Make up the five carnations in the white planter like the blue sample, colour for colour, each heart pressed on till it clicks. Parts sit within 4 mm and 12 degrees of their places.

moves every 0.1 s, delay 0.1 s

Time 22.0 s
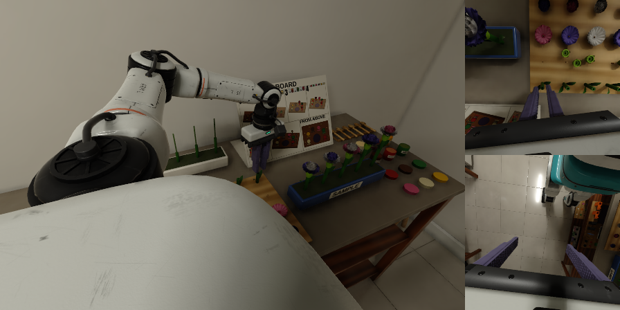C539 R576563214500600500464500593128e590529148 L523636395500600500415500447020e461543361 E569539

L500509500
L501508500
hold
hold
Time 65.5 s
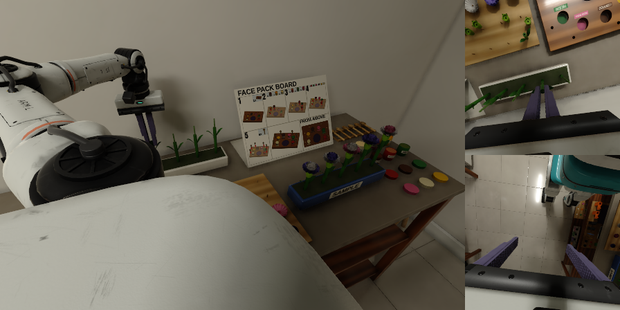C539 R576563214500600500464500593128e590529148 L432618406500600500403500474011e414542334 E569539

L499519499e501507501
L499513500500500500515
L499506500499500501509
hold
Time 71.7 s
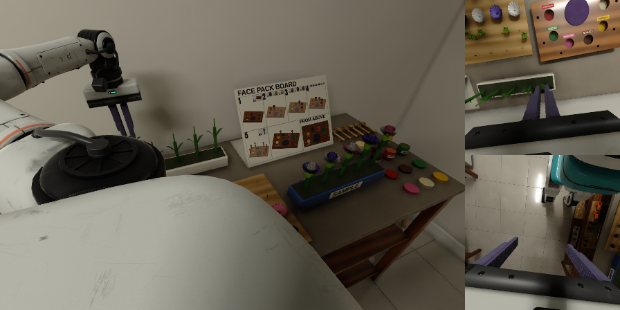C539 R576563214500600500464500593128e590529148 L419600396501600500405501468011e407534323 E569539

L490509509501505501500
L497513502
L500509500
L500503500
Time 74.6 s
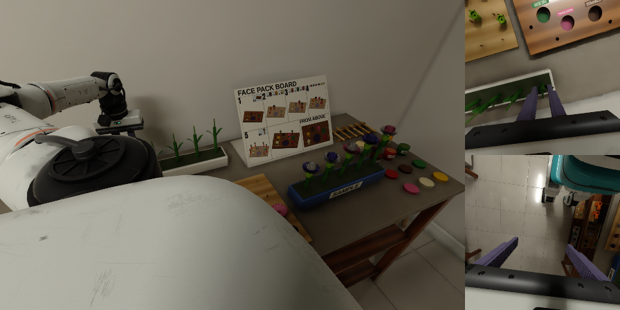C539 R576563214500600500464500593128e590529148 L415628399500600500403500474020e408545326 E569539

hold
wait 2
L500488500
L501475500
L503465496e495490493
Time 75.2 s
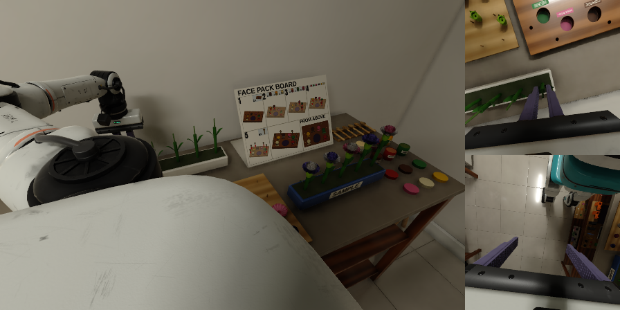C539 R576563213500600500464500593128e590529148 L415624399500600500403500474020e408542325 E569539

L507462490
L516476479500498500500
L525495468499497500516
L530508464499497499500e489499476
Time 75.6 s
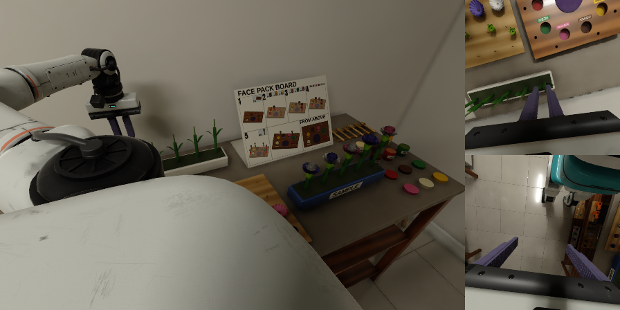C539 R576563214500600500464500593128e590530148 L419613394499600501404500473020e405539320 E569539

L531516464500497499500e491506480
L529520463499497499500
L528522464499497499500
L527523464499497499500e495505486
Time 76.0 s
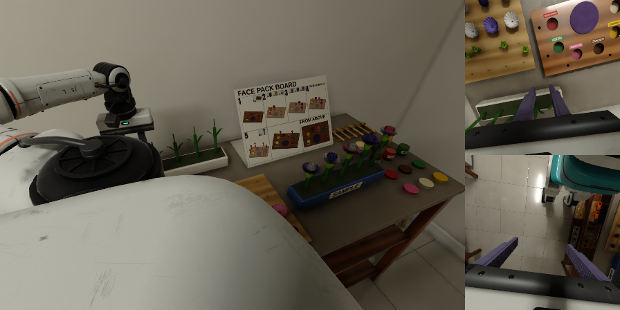C539 R576563214500600500464500593128e590529148 L432618378500600500405500468036e401539311 E569539

L527522465500498499500e497496490
L527521466500498499500e502480500
L525521466499497500500e505471508
L521523474e508475515
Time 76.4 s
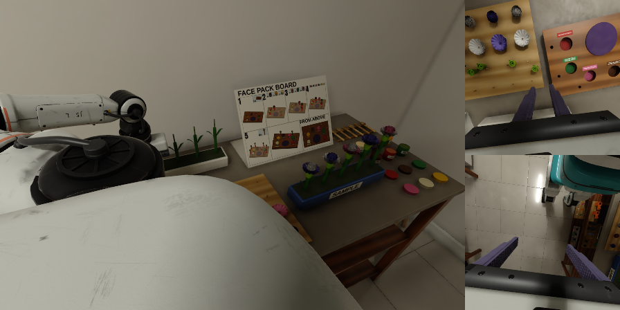C539 R576563214500600500464500593128e590529148 L444628362500600501406500465036e400535307 E569539

L514524483500499499500e511480520
L507521491e510486518
L502515497e509490516
L500508500e505495509
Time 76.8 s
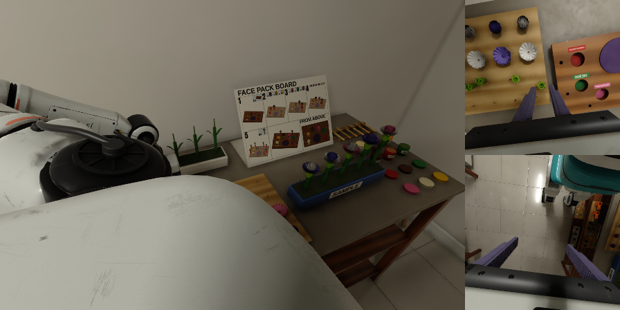C539 R576563214500600500464500593128e590529148 L451639354500600500407500462036e405525317 E569539

hold
hold
hold
hold
L501507501
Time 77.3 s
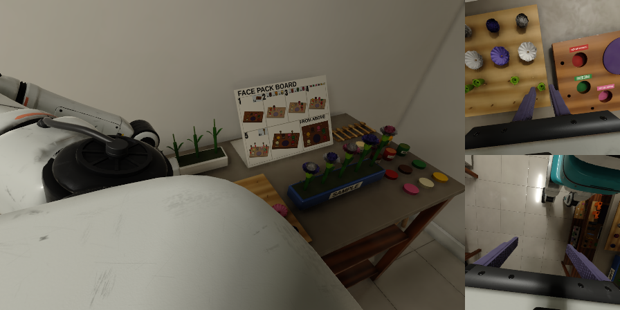C539 R576563214500600500464500593128e590530148 L451640354500600500407500463036e405525317 E569539

L502514502
L502515501
L500513500
L500511499
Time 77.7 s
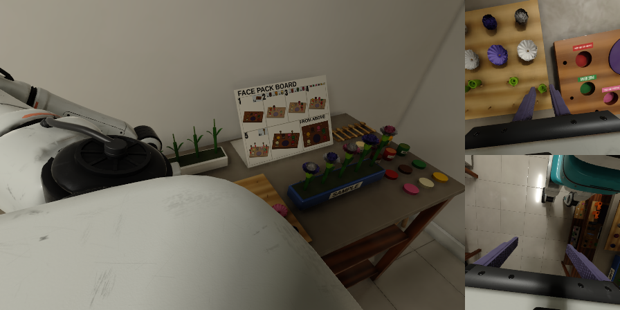C539 R576563213500600500464500593128e590529148 L451646354500600500407500463036e407528321 E569539

L500508499
L500505500
hold
hold
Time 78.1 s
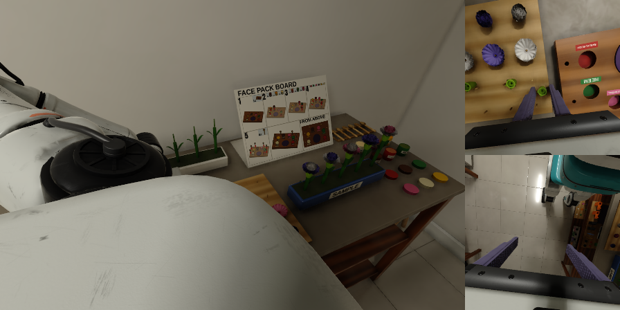C539 R576563214500600500464500593128e590529148 L451649354500600500407500463036e407529323 E569539

L500499500499500500464
hold
hold
hold
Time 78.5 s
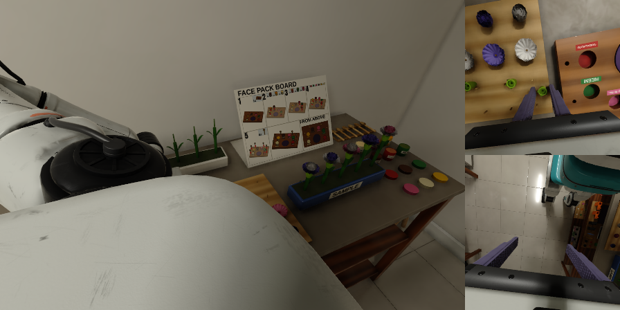C539 R576563213500600500464500593128e590529148 L451649354500600499407500463036e407529323 E569539

hold
hold
hold
hold
L500491500
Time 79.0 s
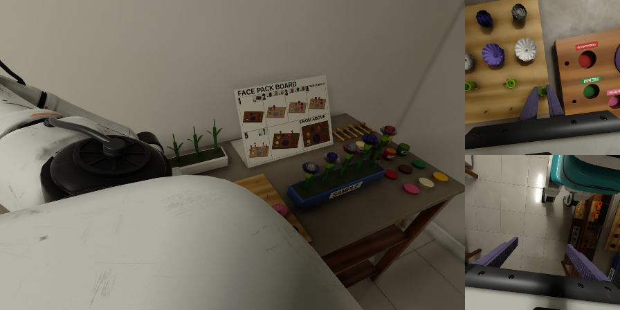C539 R576563214500600500464500593128e590529148 L451649354500600499407500463021e407529323 E569539

L499481501e495493488
L494474507e494491484
L487471515e495489484
L480471524500500500500e496490487
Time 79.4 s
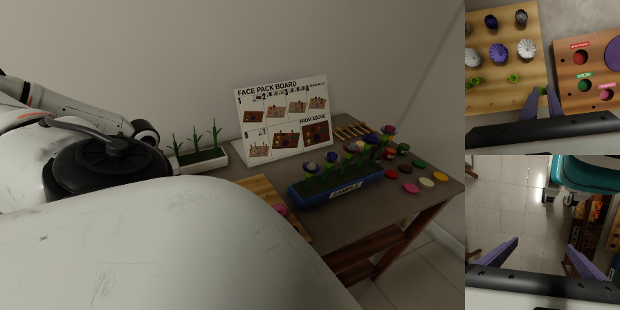C539 R576563213500600500464500593128e590529148 L448637358500600500407500463021e405524317 E569539

L475471531e497492490
L473471533e499497495
L473470534e500498498
L472470534e501498501
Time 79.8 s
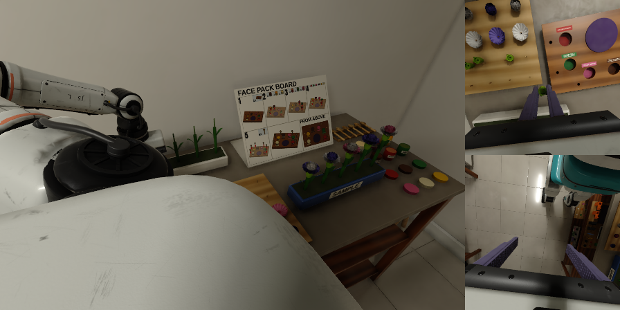C539 R576563214500600500464500593128e590529148 L437624372501600500407501463021e404522314 E569539

L472470533500501501500e502500505
L474470533
L475471534
L473474534
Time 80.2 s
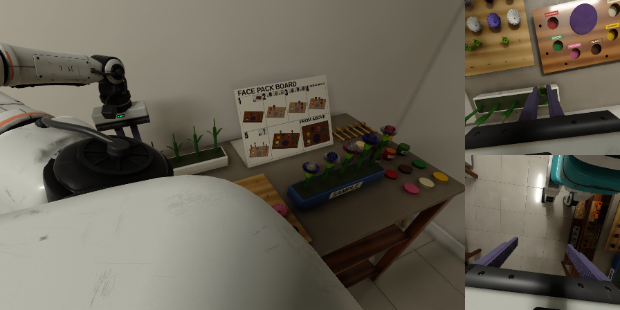C539 R576563214500600500464500593128e590529148 L426612385501600499407500464021e405522316 E569539

L472479533
L477492527
L485506518
L493513509
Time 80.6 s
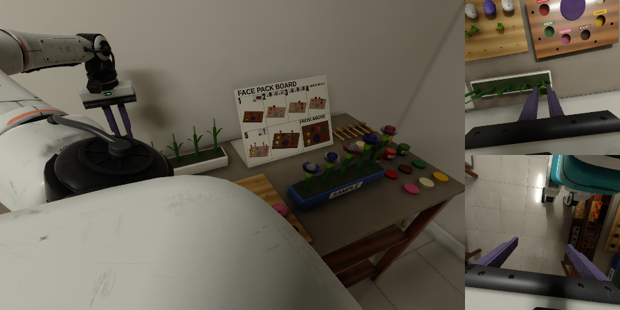C539 R576563214500600500464500593128e590529148 L416606398501600499407500464021e409524324 E569539

L498514503
L500509500
L500503500
hold
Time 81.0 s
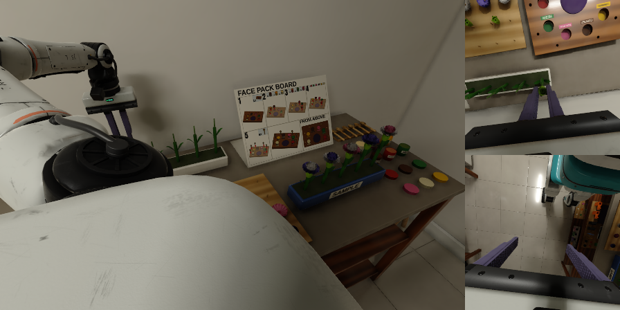C539 R576563213500600500464500593128e590529148 L415611399500600500407500464021e410526326 E569539

hold
L501503500
L502505500
L502507500
L501507500
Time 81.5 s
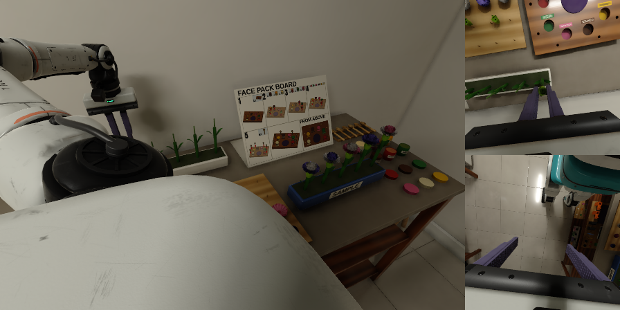C539 R576563214500600500464500593128e590529148 L415612399500600500407500463021e410526327 E569539

L500508500
L500508499
hold
hold
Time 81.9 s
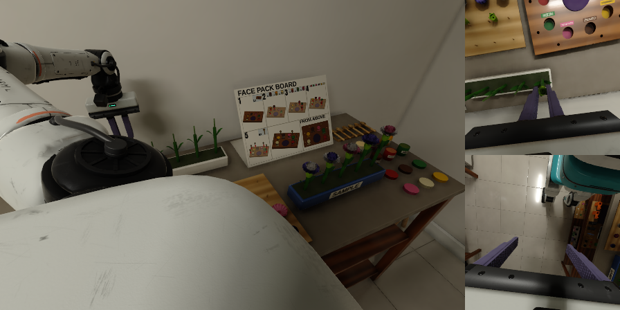C539 R576563214500600500464500593128e590529148 L415615399500600500407500463021e410527327 E569539

hold
L501510500
L501519501
L501518500e500511503
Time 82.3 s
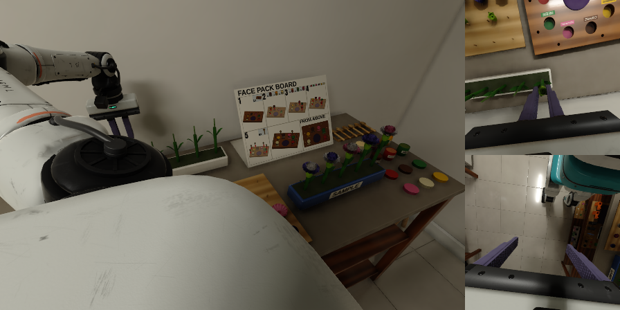C539 R576563214500600500464500593128e590529148 L415617399500600500407500463021e410528327 E569539

L501513500500501499515
L501507500501501499510
hold
hold
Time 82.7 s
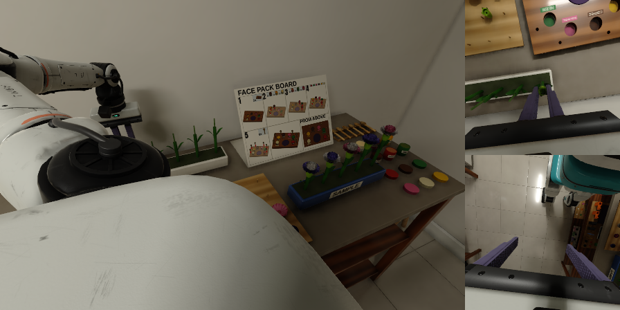C539 R576563213500600500464500593128e590529148 L416623399500600500407500464035e410531328 E569539

L499500500
hold
hold
hold
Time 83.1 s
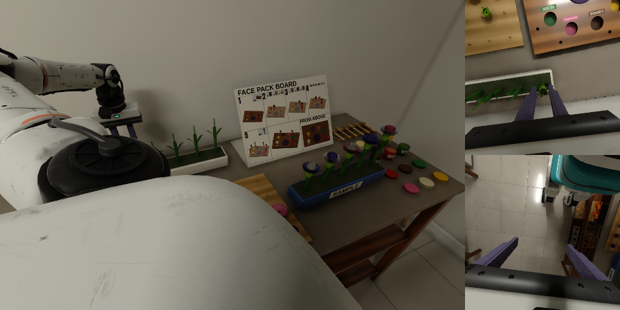C539 R576563214500600500464500593128e590529148 L415623399500600500407500464031e410531328 E569539

L500486500
L503473498
L515471488500504500500
L528478478499510500500
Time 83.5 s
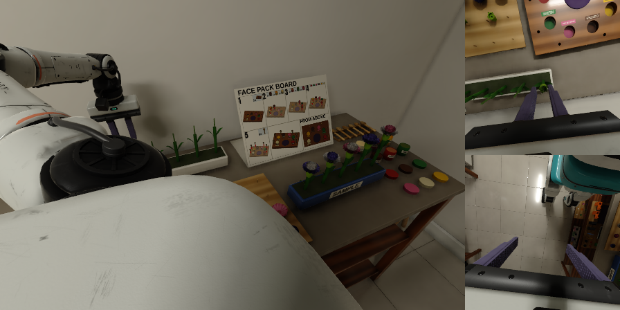C539 R576563214500600500464500593128e590529148 L417615398500600500406500465031e410528327 E569539

L535493471499513500500
L539507468500514500505e493494485
L540514468500514499500e494499489
L539517469499513499500e497500495
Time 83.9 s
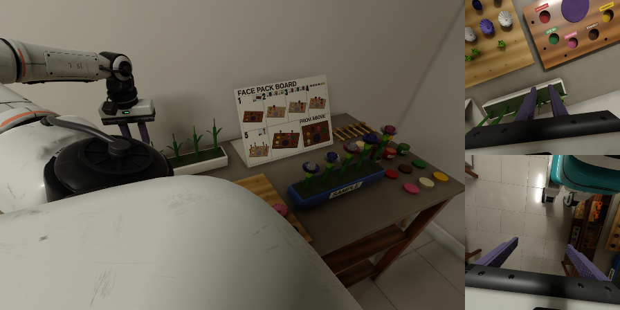C539 R576563214500600500464500593128e590529148 L433614385499600501401500484031e407523319 E569539

L539518469499513499500e500501500
L540518468500514499500e501499501
L539518467500514500500e503501506
L539519467499514500500
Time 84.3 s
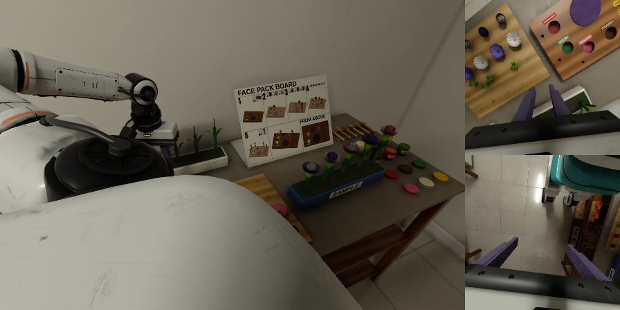C539 R576563213500600500464500593128e590529148 L450622371500600501400500505036e407522318 E569539

L539519469499514499500
L537519471500513499500
L531522477500511499500
L522525483499508500500e511512521
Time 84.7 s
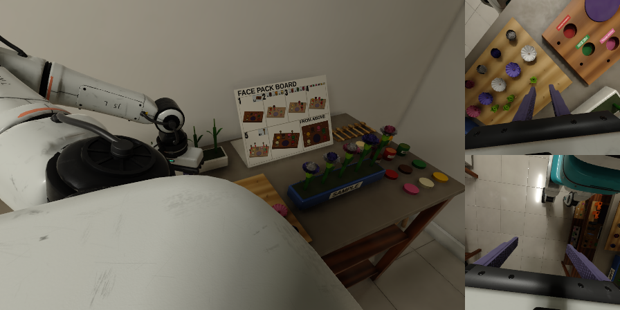C539 R576563214500600500464500593128e590529148 L468632357500600500404500528036e412524328 E569539

L511523491
L504517497500501499500
L500509499
hold
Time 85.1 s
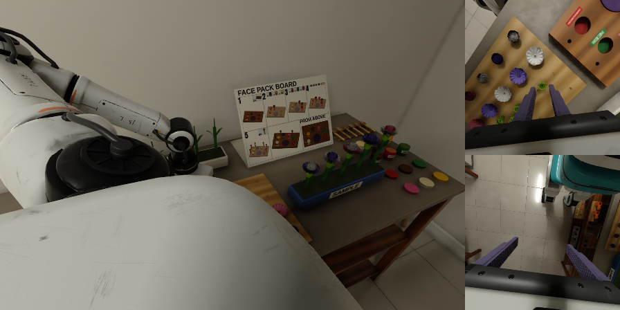C539 R576563213500600500464500593128e590529148 L471640354500600500405500531036e415527333 E569539

hold
hold
L500507500
L500515500
L500516500
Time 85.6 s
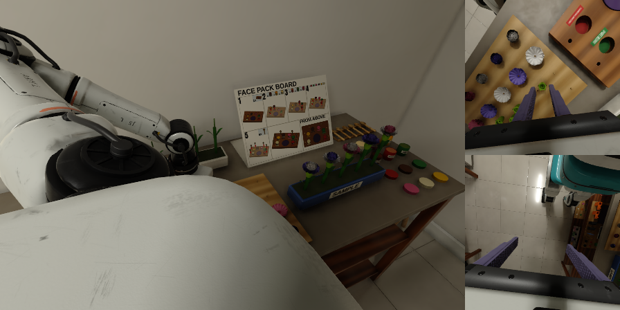C539 R576563214500600500464500593128e590529148 L471641354500600500405500531036e415528334 E569539

L500513499
L500511499
L500508499
L499505499
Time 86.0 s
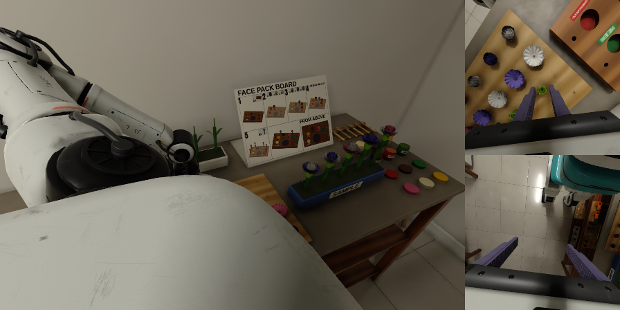C539 R576563214500600500464500593128e590529148 L471647354500600500405500531036e418529337 E569539

hold
hold
L501499500500500500464
hold
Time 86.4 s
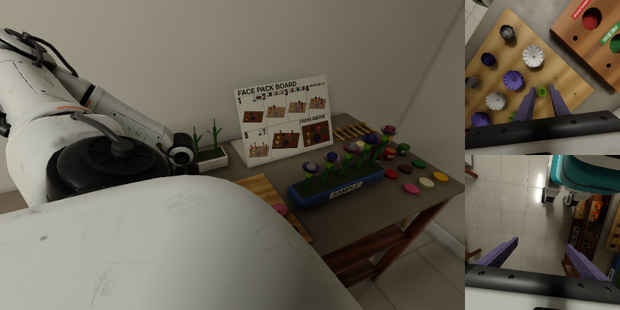C539 R576563214500600500464500593128e590529148 L471649354500600500405500531036e419530338 E569539

L500500500
hold
hold
hold
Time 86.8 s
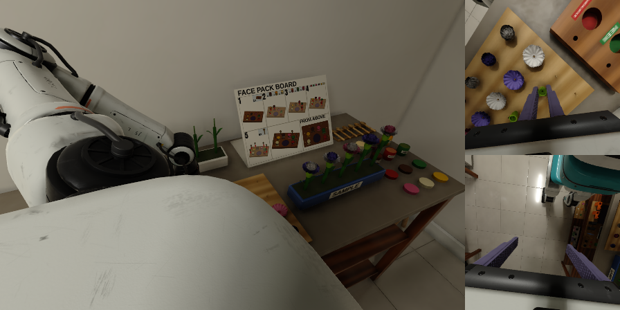C539 R576563214500600500464500593128e590529148 L471649354500600500405500531021e419530338 E569539

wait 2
L500491500
L500481501e491496489
L495475506500497500500e488494484
L489473514500494500500e487492482
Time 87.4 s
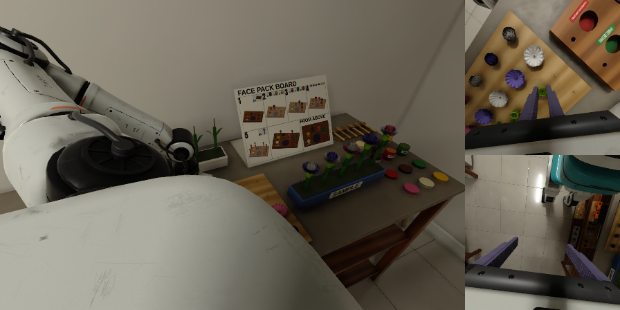C539 R576563214500600500464500593128e590529148 L471643354501600500405500530021e415528333 E569539

L482473524499491500500e488492482
L477474532500488500500e491494485
L475474533500487501500e493496488
L475474534500488501500e494498491
